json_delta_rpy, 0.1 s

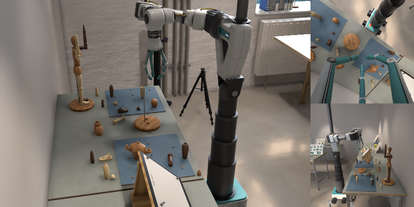R 400 -30 330, 0 0 -100, 0 100 0, 29, tips 0 -21 200, 18 11 200, -18 11 200. Base. Camera 813 1557 1050, -22 -85 -47, -97 26 0

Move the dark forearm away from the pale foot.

{"arm": {"position": {"x": -0.3, "y": -1.3, "z": 0.1}, "rotation": {"roll": 0.2, "pitch": 0.0, "yaw": 0.0}}, "base": {"forward": 4.5, "left": 4.6, "turn_left": 1.4}}
